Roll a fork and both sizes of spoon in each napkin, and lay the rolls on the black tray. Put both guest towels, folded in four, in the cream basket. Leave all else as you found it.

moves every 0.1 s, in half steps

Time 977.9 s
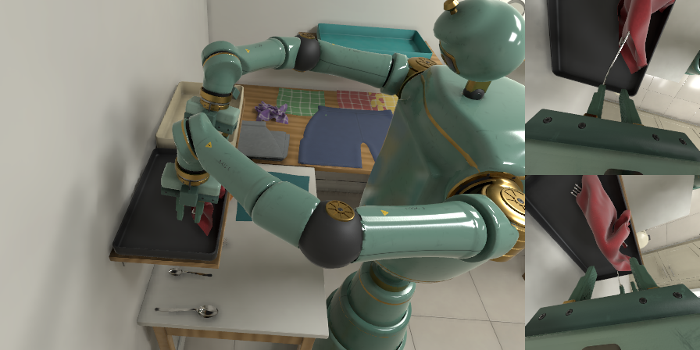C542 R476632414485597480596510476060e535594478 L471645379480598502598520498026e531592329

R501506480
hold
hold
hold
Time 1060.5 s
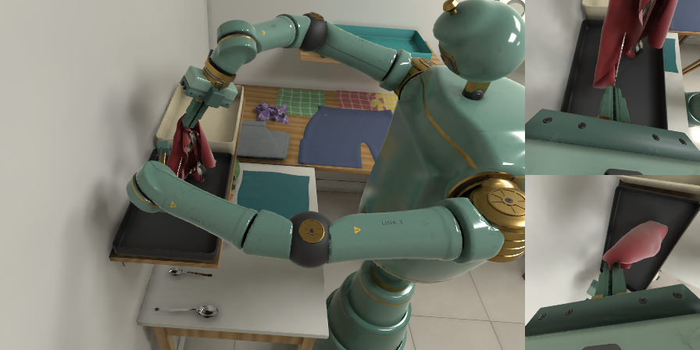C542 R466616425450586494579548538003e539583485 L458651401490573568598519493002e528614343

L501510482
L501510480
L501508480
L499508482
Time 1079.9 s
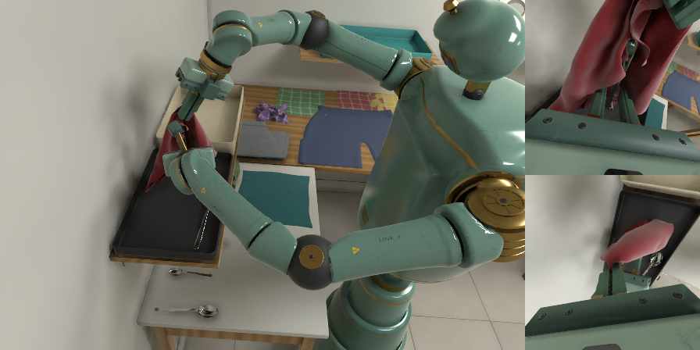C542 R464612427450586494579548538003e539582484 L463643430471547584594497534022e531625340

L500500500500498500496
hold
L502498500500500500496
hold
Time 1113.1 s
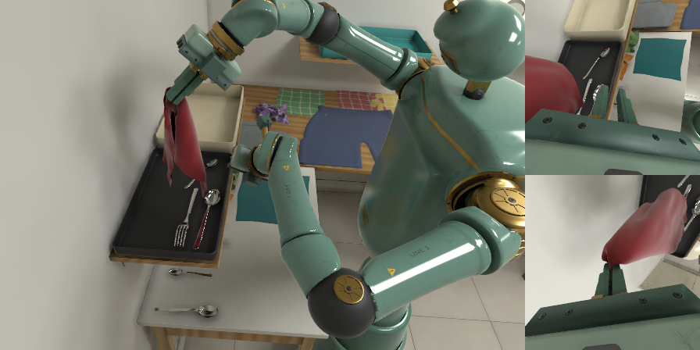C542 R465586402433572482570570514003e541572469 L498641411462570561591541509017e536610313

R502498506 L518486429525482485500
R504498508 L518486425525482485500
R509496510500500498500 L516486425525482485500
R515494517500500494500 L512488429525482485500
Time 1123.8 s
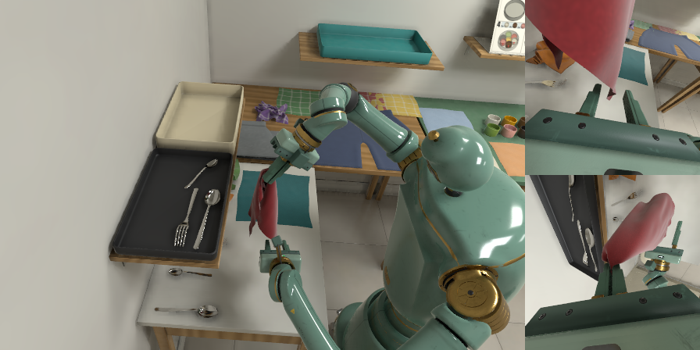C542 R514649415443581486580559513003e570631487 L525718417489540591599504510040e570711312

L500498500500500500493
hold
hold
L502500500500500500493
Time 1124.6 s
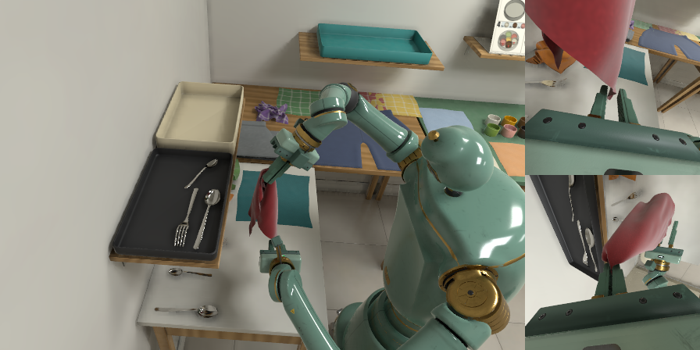C542 R514649415443581486580559513003e570631487 L525718417489540591599503510019e570711312

hold
L502498500500500500496
hold
L502500500500500500497
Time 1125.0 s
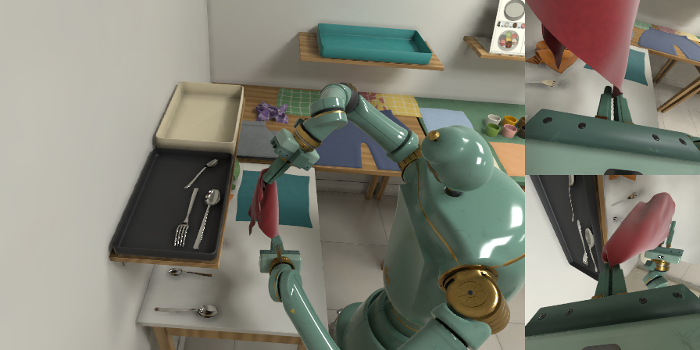C542 R514649415443581486580559513003e570631487 L525718417489540591599503510001e570710312

L500500500
hold
hold
L502498500500500500497
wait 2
L500500500500500500504
R502500502 L500496498
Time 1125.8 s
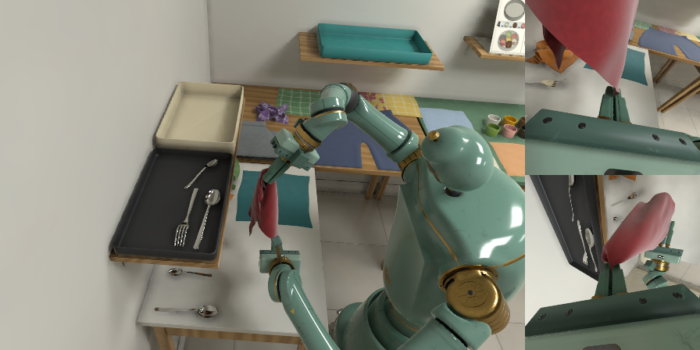C542 R514649415443581486580559513003e570631487 L525718417490540591599503510001e570710312

R503502510498500498500 L501484490496498502500
R505506522494502498500 L501468478492496503500
R508514536492504497500 L500448466488494505500
R511520547490504495500 L499432458486494505500
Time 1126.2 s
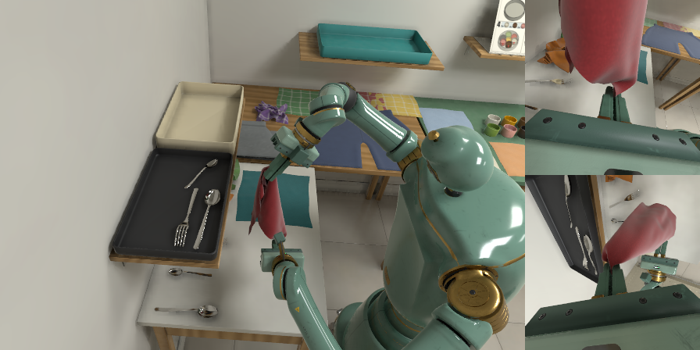C542 R515651421444581483581558508003e571634492 L525710411485546588599507513001e569705308

R511520551488504493500 L501424454484492505500
R510520553486504493500 L503424452484492507500
R511528551486504493500 L503420456484492507500
R513538547486504493500 L502414464484492507500
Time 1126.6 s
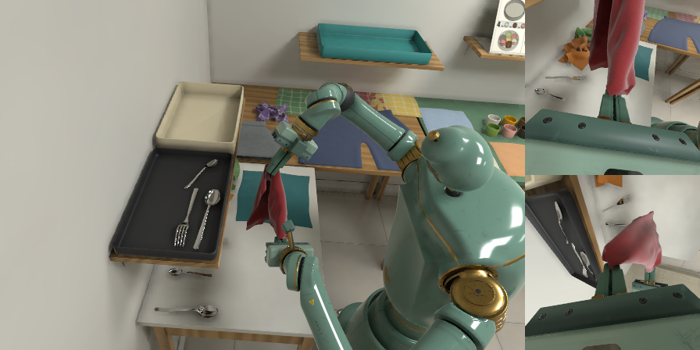C542 R517657432447582476584554500003e573641505 L525693401477554581597513519001e568691301

R511550541485504491500 L498412474485490509500
R509558540483504491500 L497412482483490509500
R509560540481504491500 L499412486483490509500
R511560539481504491500 L499412492485490509500
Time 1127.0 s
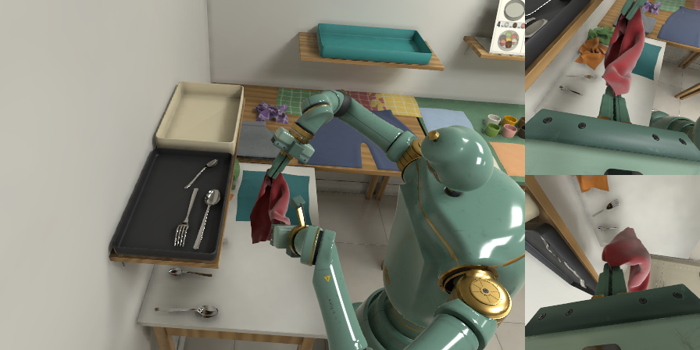C542 R519669441452581467587548491003e576653517 L525674398468562571595522524001e565675301

R510564533481504491500 L496412502487490509500
R506566524481504491500 L495410512487492509500
R505566516479504489500 L497410522489492511500
R507560510479504489500 L500414528491492511500
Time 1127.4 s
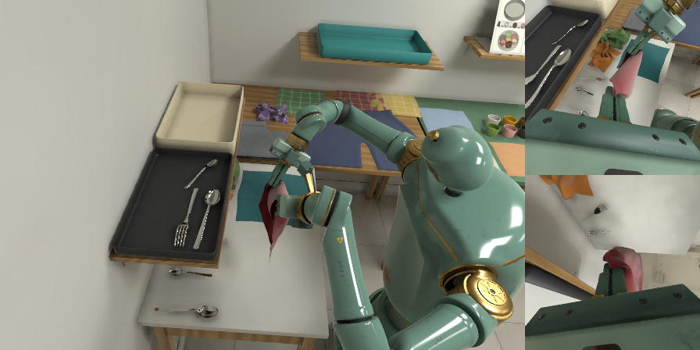C542 R520683445456579457590540482003e582666525 L524655401459566563591530527001e561659308

R506546506484504493500 L502432524493494509500
R504530504490502497500 L499458516494496504500
R502516500 L498480506498498502500
hold
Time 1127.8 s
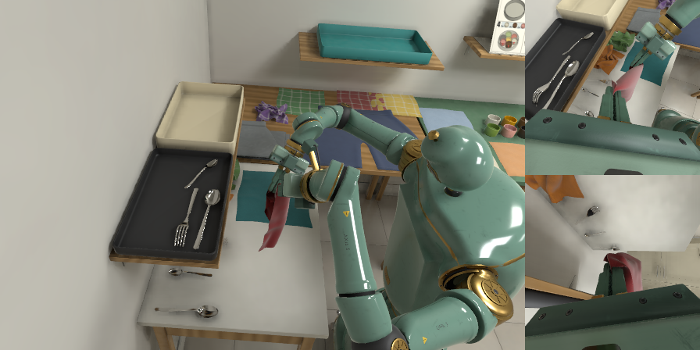C542 R520689446458577452591536478003e585673527 L524647404456567560590534528001e560649314

hold
hold
hold
R502498502500500500537 L502498500
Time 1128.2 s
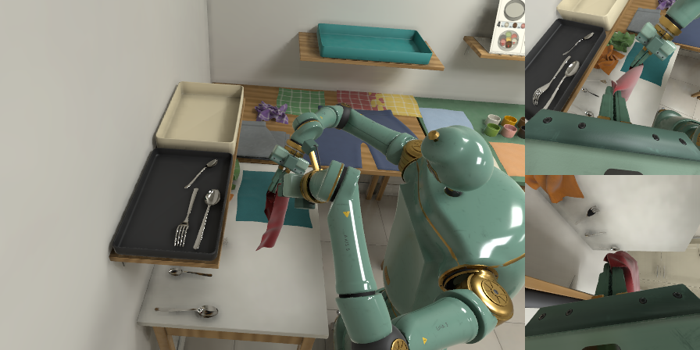C542 R520689446458577453591536478003e584673527 L524647404456567560590534528001e560650314

R502498502498500498500
R502502506492498497500
R505504512486496493500
R507508518479492489500
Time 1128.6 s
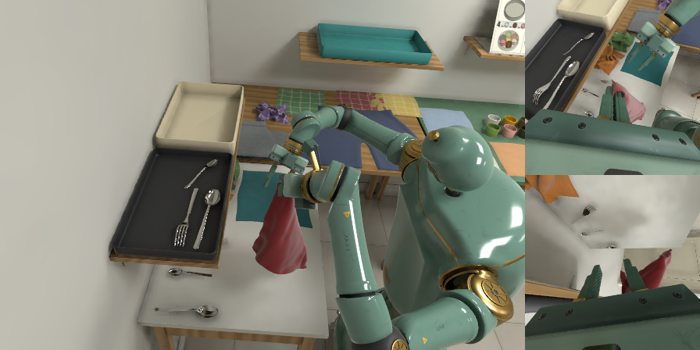C542 R521690447461576448592532478040e586675529 L524647404456567560590534528001e560650314

R507510520473490488500
R507510520471490488500
R509510521471490488500
R509510521473492488500
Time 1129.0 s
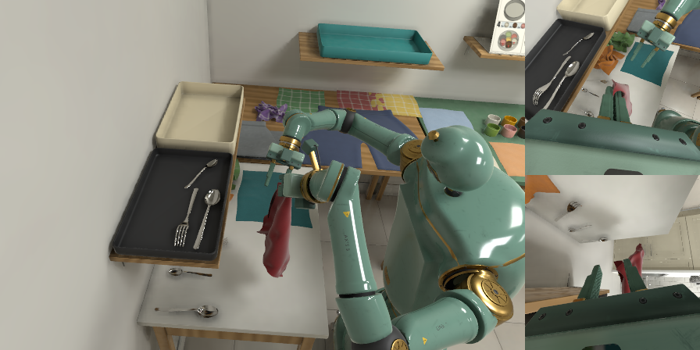C542 R523693452473565429596518480040e592681532 L524647404456567560590534528001e560650314

R509508519473492486500
R509506519471490486500
R509506519473490488500
R507506516479492491500
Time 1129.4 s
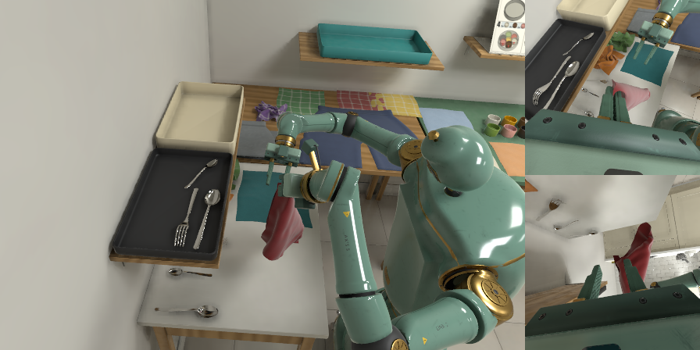C542 R524694456484552416599505484040e596686534 L524647404456567560590534528001e560650314

R507502510486496495500
R504500504492498497500
hold
hold
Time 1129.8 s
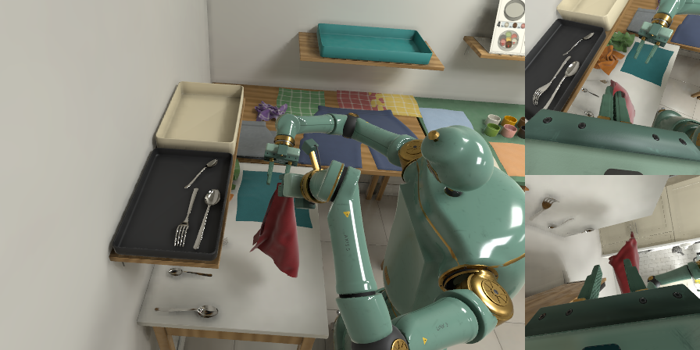C542 R525695457486548413599502485040e597688534 L524647404456567560590534528001e560650314

hold
hold
hold
hold
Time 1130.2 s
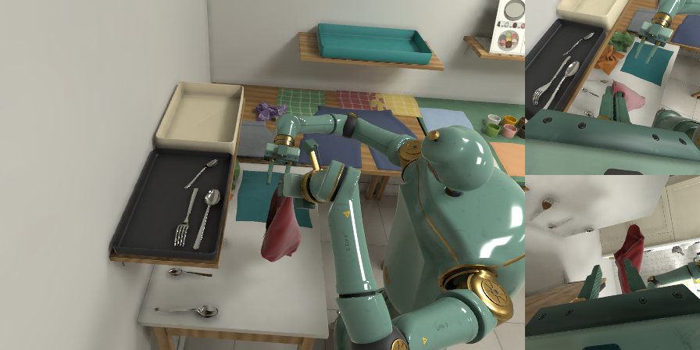C542 R525695457486548413599502485040e597688534 L524647404456567560590534528001e560650314

hold
hold
hold
hold
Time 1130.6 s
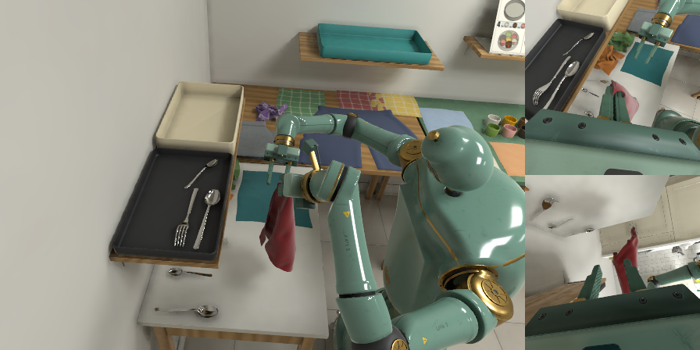C542 R525695457486548413599502485040e597688534 L524647404456567560590534528001e560650314

hold
hold
hold
hold
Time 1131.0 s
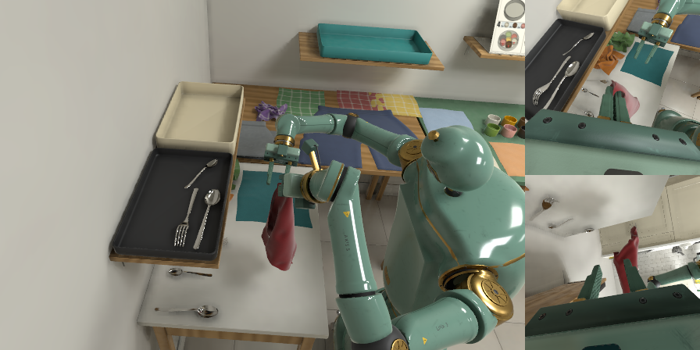C542 R525695457486548413599502485040e597688534 L524647404456567560590534528001e560650314

hold
hold
hold
hold
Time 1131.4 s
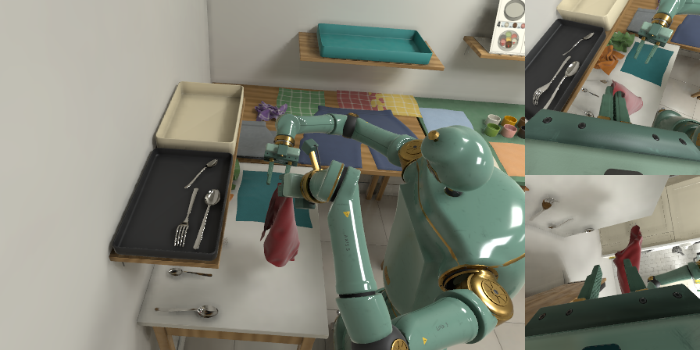C542 R525695457486548413599502485040e597688534 L524647404456567560590534528001e560650314

hold
hold
hold
hold
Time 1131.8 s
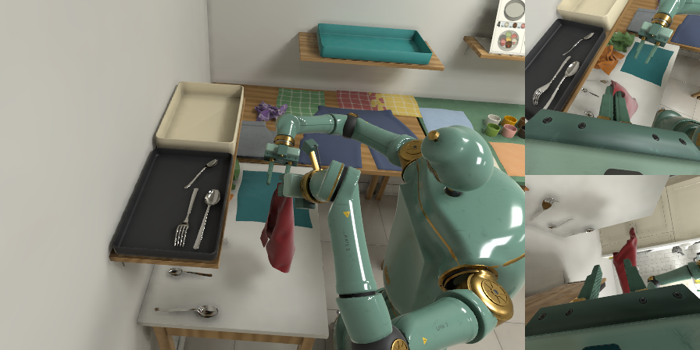C542 R525695457486548413599502485040e597688534 L524647404456567560590534528001e560650314

hold
hold
hold
hold
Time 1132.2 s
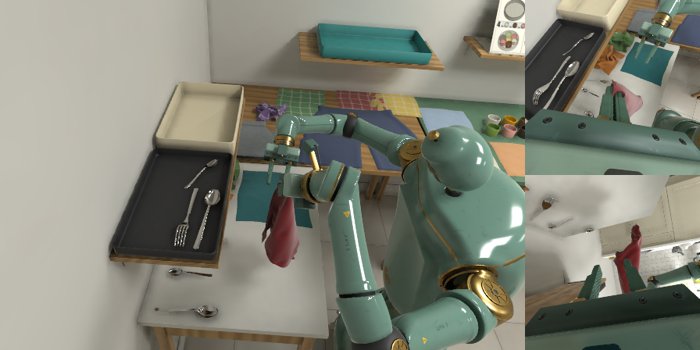C542 R525695457486548413599502485040e597688534 L524647404456567560590534528001e560650314

hold
hold
hold
hold
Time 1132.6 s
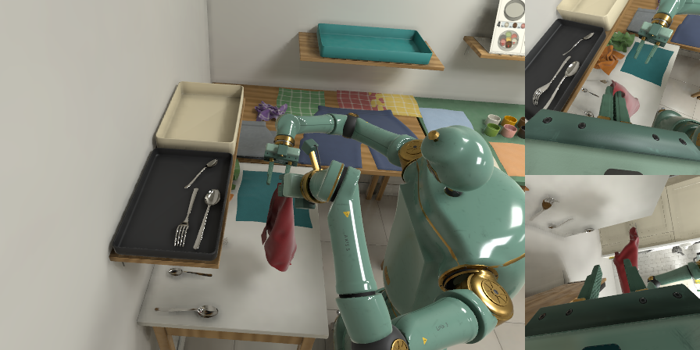C542 R525695457486548413599502485040e597688534 L524647404456567560590534528001e560650314

hold
hold
hold
hold
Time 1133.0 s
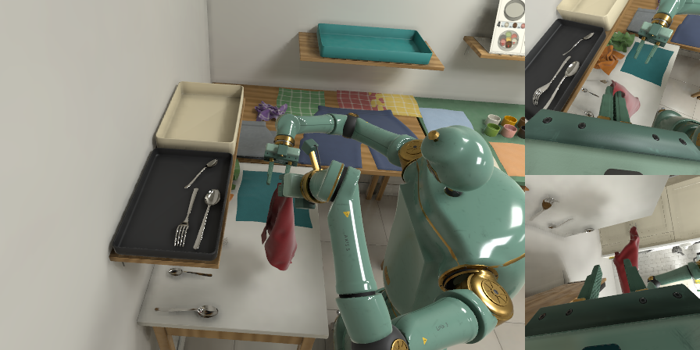C542 R525695457486548413599502485040e597688534 L524647404456567560590534528001e560650314

hold
hold
hold
hold
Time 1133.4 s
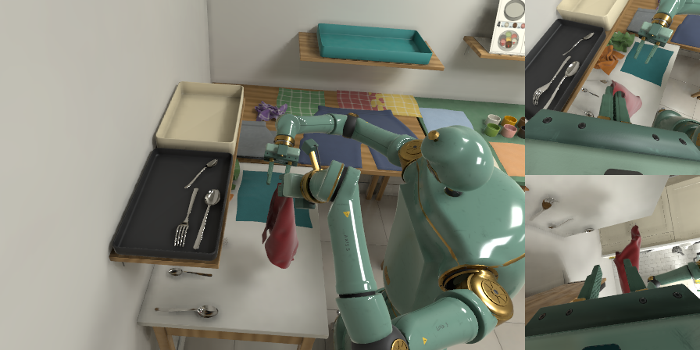C542 R525695457486548413599502485040e597688534 L524647404456567560590534528001e560650314

hold
hold
hold
hold
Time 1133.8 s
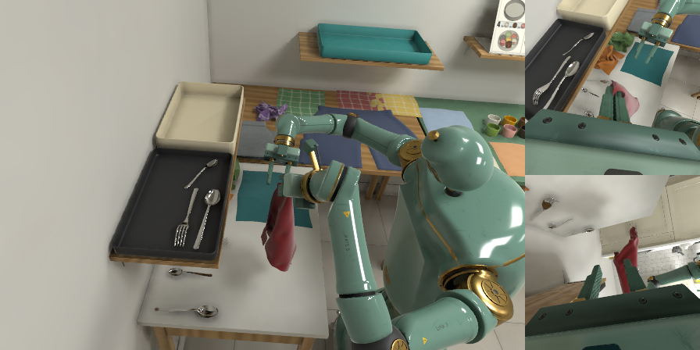C542 R525695457486548413599502485040e597688534 L524647404456567560590534528001e560650314

hold
hold
hold
hold
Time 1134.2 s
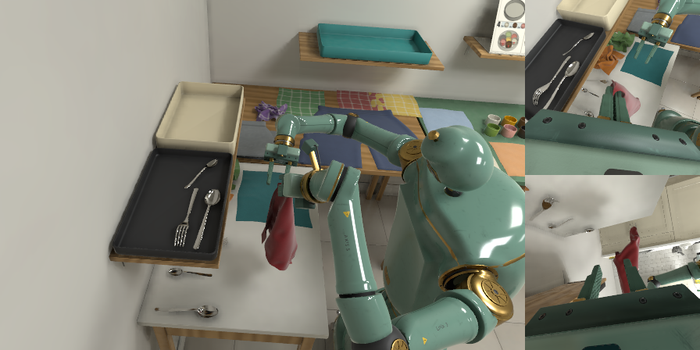C542 R525695457486548413599502485040e597688534 L524647404456567560590534528001e560650314

hold
hold
hold
hold
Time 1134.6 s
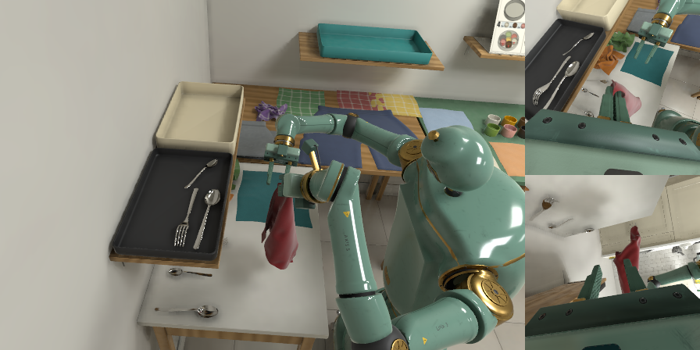C542 R525695457486548413599502485040e597688534 L524647404456567560590534528001e560650314

hold
hold
hold
hold
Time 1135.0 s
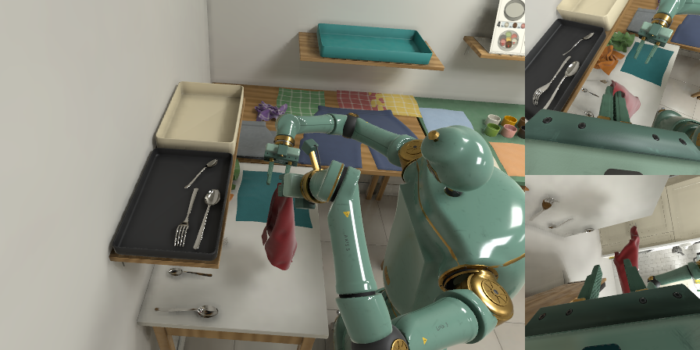C542 R525695457486548413599502485040e597688534 L524647404456567560590534528001e560650314

hold
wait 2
L500498500498506502500
L498498498494512504500
L498498496490518507500
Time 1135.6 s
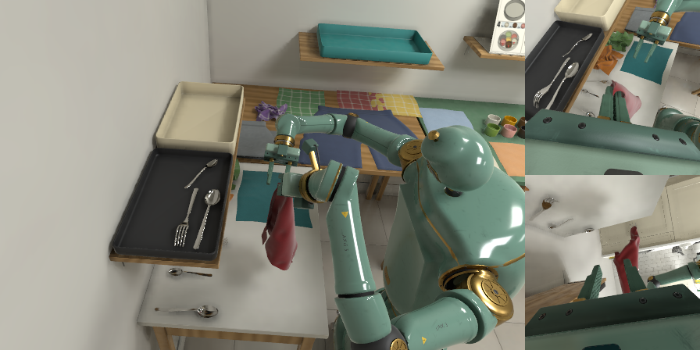C542 R525695457486548413599502485040e597688534 L523647404457567561590535525001e560650314

L500498496487524509500
L500498496487528511500
L500498496487530511500
L500498496485530509500
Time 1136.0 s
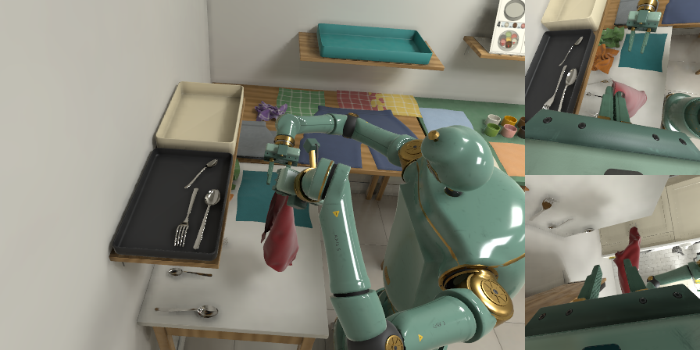C542 R525695457486548414599502485040e597688534 L523647403465570562590543502001e559650316

L502498498485530509500
L502498498485530509500
L502498496485530511500
L500498496487530511500
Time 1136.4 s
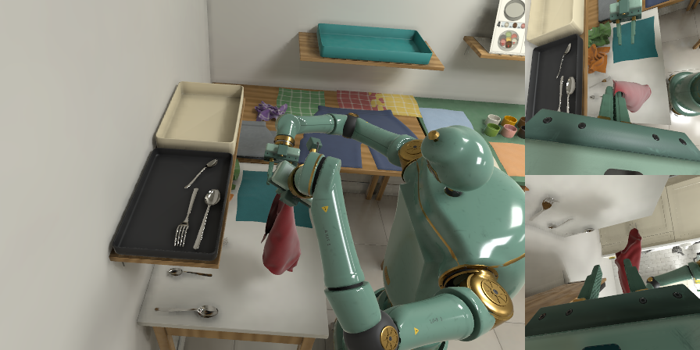C542 R525695457486548414599502485040e597688534 L522647402474575560585548477001e558649320

L500498498489530511500
L500498500493530512500
L500498500495530514500
L500500502497530514500
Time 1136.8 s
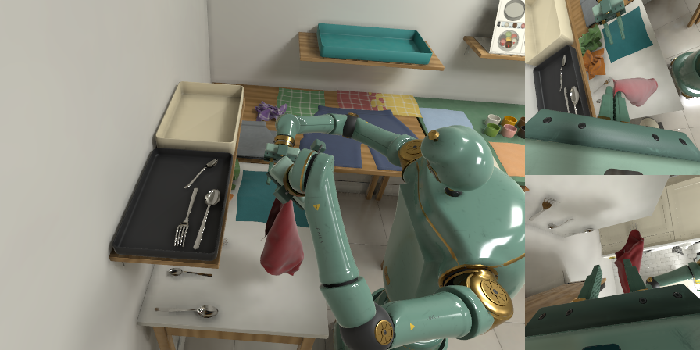C542 R525695457486548414599502485040e597688534 L522646402480577561572553456001e556650323

L502498504497532514500
L502498502495532514500
L502498502495530514500
L502498502497530514500
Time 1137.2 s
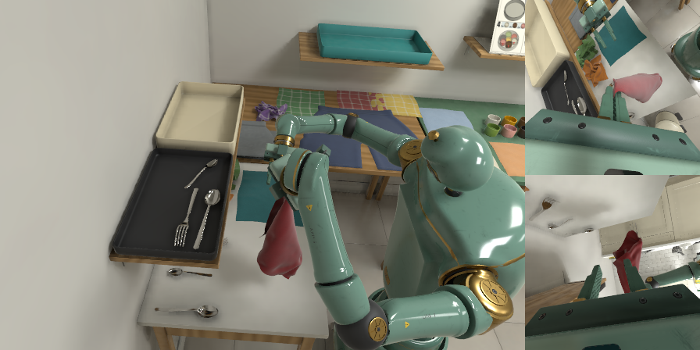C542 R525695457486548414599502485040e597688534 L522646403486577562556558441001e555651326

L502498502497532514500
L502496500497532514500
L502498500495530514500
L502498500497522510500
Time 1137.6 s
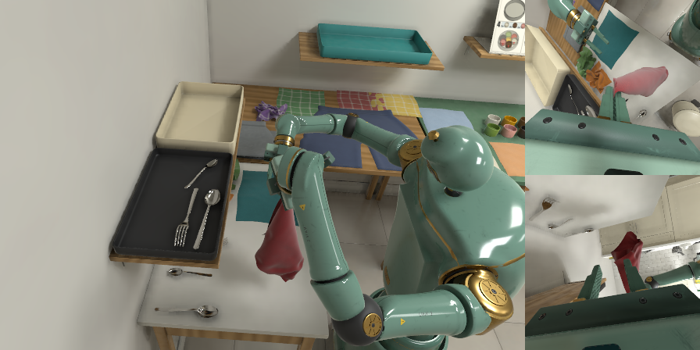C542 R525695457486548414599502485040e597688534 L522646403493578562532561427001e554652329

L502498500498514506500
L502498500498508504500
hold
hold
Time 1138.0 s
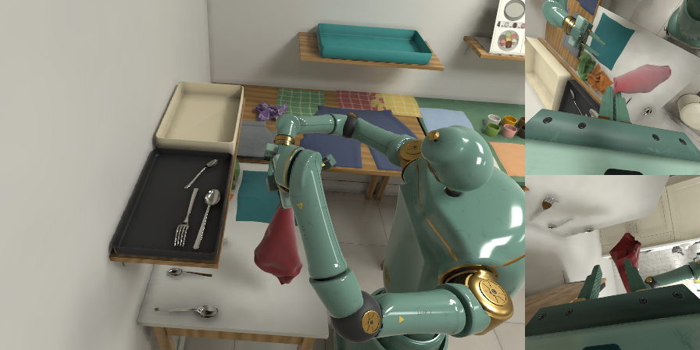C542 R525695457486548413599502485040e597688534 L522646403495579562525561425001e554652330

hold
hold
hold
hold
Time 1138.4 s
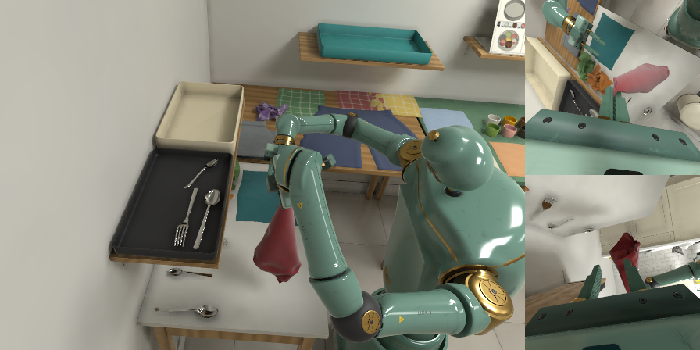C542 R525695457486548413599502485040e597688534 L522646403495579562525561425001e554652330

hold
hold
hold
hold
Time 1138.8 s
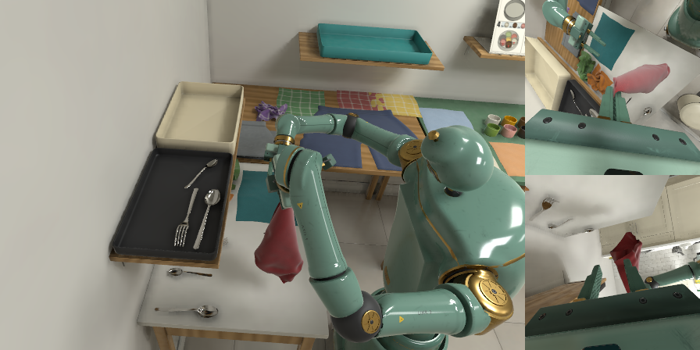C542 R525695457486548413599502485040e597688534 L522646403495579562525561425001e554652330

hold
hold
hold
hold
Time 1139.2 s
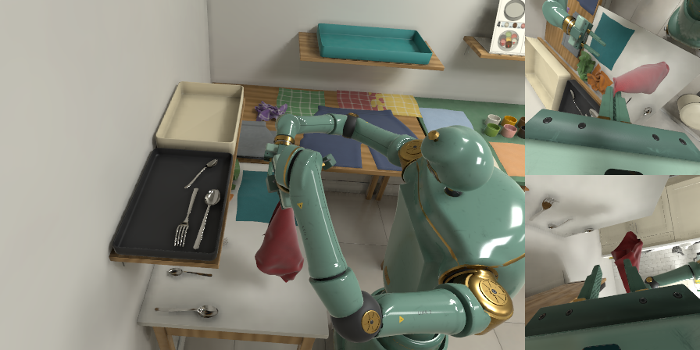C542 R525695457486548413599502485040e597688534 L522646403495579562525561425001e554652330

hold
hold
hold
hold
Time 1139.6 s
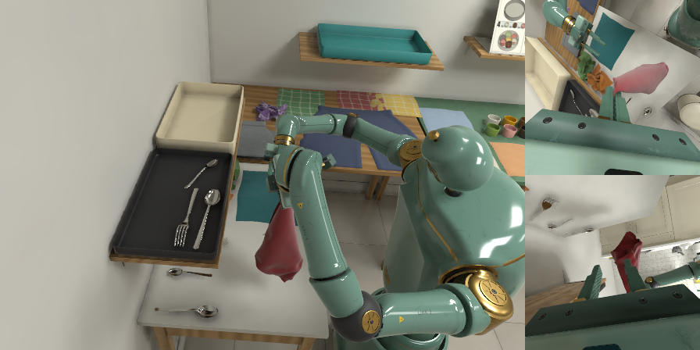C542 R525695457486548413599502485040e597688534 L522646403495579562525561425001e554652330

hold
hold
hold
hold
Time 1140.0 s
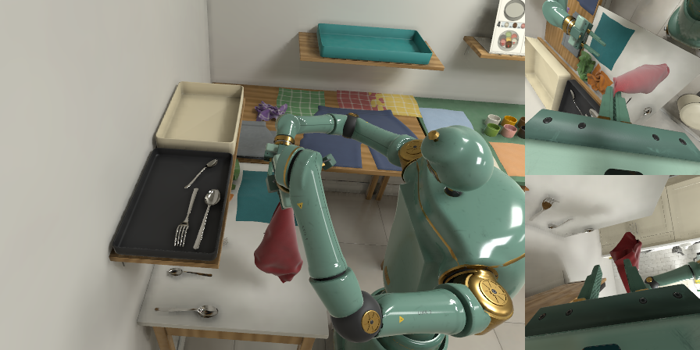C542 R525695457486548413599502485040e597688534 L522646403495579562525561425001e554652330

hold
hold
hold
hold
hold
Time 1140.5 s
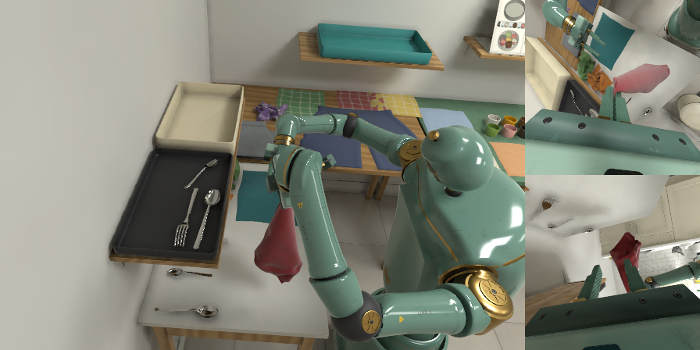C542 R525695457486548413599502485040e597688534 L522646403495579562525561425001e554652330

R506502496500496500493 L510502501
R509506489500490500500 L518506503
R515512479500482498497 L530512506
R516514473500478498500 L539518508
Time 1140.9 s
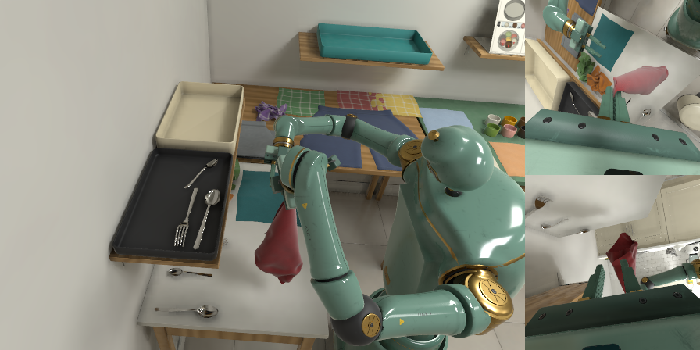C542 R526696455492548413600501492030e595688533 L525647404495579562525561425001e554653328

R520516473500476498500 L545520509
R520514473500476498500 L547520509
R522514472498474498500 L547520509
R520516471498474498500 L543522507
